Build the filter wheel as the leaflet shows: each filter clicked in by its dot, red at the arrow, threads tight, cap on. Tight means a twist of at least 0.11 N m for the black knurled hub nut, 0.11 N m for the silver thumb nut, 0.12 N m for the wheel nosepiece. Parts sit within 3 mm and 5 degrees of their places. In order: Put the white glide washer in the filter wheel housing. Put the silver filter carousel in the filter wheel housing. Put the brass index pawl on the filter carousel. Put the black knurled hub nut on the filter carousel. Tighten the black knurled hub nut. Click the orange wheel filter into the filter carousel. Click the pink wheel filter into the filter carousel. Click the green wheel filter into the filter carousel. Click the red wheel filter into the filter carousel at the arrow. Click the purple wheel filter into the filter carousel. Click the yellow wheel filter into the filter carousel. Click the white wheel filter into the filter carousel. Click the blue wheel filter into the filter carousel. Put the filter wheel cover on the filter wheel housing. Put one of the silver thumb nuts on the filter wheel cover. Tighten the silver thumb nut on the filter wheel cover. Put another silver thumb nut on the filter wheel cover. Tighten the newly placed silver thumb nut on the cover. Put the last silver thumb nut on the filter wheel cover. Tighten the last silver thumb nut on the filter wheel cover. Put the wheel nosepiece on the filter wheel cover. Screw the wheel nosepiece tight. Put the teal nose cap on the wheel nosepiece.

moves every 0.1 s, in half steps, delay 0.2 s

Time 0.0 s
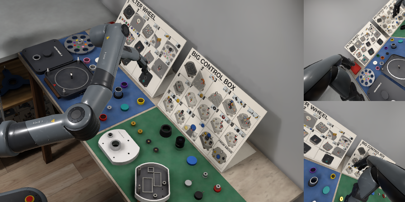C545 R496767552500600499594500534096t517487622i529606624m506607625r482607621e465736456 L398743640499600500407499463096t517513622i529394623m506393625r482393621e328770621

hold
L502500499
L504500501 B498500500
L509500504 B495500500
L511498503 B493500500
L512498505 B492500500
L516498506 B490500500
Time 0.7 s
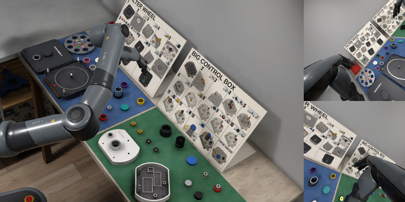C545 R495768552500600499594500533096t517487622i529606624m506607625r482607621e464736456 L399743640499600500407499463096t517513622i529394623m506393625r482393621e327769621

L523500508 B488500500
L525500509 B487500500
L525498509 B486500500
L527500509 B485500500
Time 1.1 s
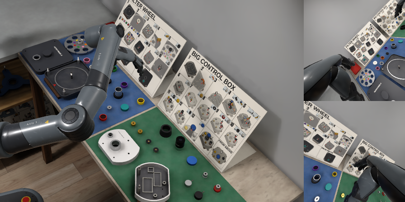C545 R491767550500600499594500534096t517487622i529606624m506607625r482607621e461736455 L399743640499600500407499464096t517513622i529394623m506393625r482393621e324767619

L528500511 B484500501
L528500511 B484500501
L527500509 B484500500
L530500510 B485500500
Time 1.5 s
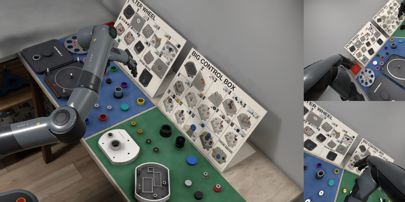C545 R485767548501600499594500534096t517487622i529606624m506607625r482607621e454736452 L399743640499600500407499463096t517513622i529394623m506393625r482393621e319762617

L527500509 B485500500
L525500509 B486500500
L523500508 B487500500
L521500507 B489500500
